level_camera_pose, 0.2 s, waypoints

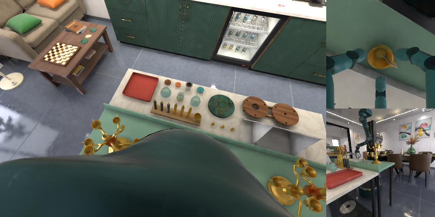R 218 904 -33, 0 100 1, -94 0 33, 55, tips 0 -35 152, 31 18 152, -31 18 152. Base. Camera 1719, 0 89 46, 100 0 0
R555726242500600501406500533055t500500500i500500500m500500500 B500500500

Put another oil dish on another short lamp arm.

R554729242500600500406500533055
